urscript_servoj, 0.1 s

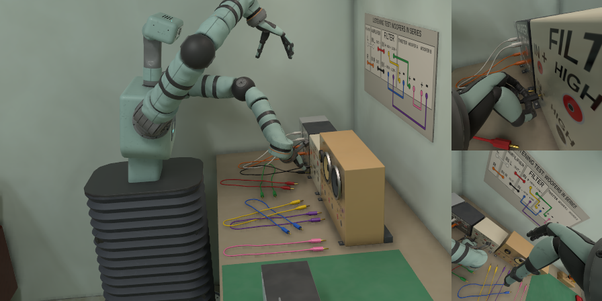R joints 141 69 -84 96 -109 110 -151, 455 -142 1306, -5 10 -99, 100 -7 -6, 81, tips 13 -10 103, 18 89 104, 3 90 105. L joints 103 6 -117 64 -136 107 -21, 568 36 841, 58 7 -81, 12 -99 1, 2, tips 14 -28 89, 15 -47 91, 5 -37 53. Torso joints 229. Base. Camera 293 -1737 1562, -1 94 -33, 100 -2 -9
servoj([2.4582, 1.2065, -1.4669, 1.6809, -1.9049, 1.9119, -2.6307]) # right
rq_move(0) # right
set_thumb([0.013, -0.010, 0.103]) # right
set_index([0.018, 0.089, 0.104]) # right
set_middle([0.003, 0.090, 0.105]) # right
servoj([1.7972, 0.0987, -2.0377, 1.1137, -2.3780, 1.8680, -0.3682]) # left
rq_move(250) # left
set_thumb([0.014, -0.028, 0.089]) # left
set_index([0.015, -0.047, 0.091]) # left
set_middle([0.005, -0.037, 0.053]) # left
set_torso([0.229])
set_base([0.000, 0.000, 0.0000])

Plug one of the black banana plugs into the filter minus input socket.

servoj([2.4549, 1.2030, -1.4681, 1.6753, -1.9050, 1.9093, -2.6326]) # right
servoj([1.7877, 0.0919, -2.0398, 1.0741, -2.3745, 1.8555, -0.3924]) # left
rq_move(255) # left
set_thumb([0.018, -0.042, 0.082]) # left
set_index([0.018, -0.033, 0.083]) # left
